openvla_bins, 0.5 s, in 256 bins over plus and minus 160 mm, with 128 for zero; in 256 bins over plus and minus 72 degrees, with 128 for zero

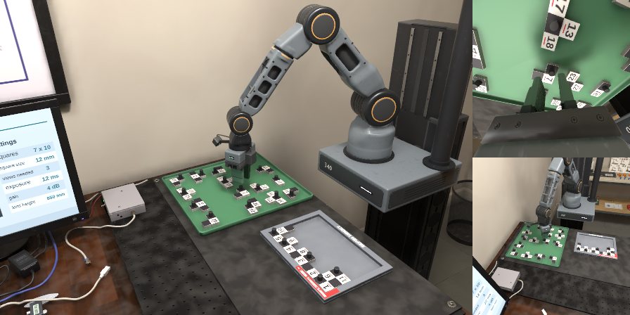R 15 60 1213, 3 89 45, 53 -39 75, 26. Base. Camera 1441, -4 -89 -45

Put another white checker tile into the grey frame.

127 133 133 128 130 129 70 128 128 128
